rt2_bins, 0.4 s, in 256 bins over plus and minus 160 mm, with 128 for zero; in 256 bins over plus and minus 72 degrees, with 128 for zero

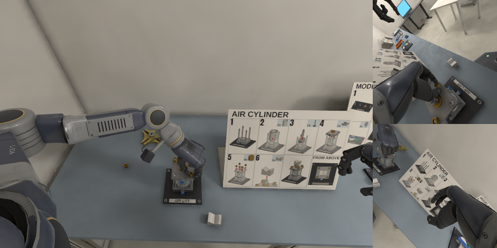R 402 -293 290, 0 0 -100, 87 50 0, 34, tips 15 22 125, 23 71 125, 6 71 125, -10 41 66, -21 39 60. L 414 86 128, 0 0 -100, 9 100 0, 4, tips 17 -34 124, 16 -60 125, 7 -45 63, -10 -43 56, -22 -41 51. Base. Head 15 45. Camera 112 20 667, 68 18 -71, 26 -97 0

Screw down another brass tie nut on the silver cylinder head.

0 128 128 128 128 128 128 164 128 128 128 128 128 128 128 128 128 128 128 128 128 128 128 128 129 128 128 128 177 235 128 130 128 128 126 128 128 128 128 128 128 128 128 128 128 128 128 128 128 128
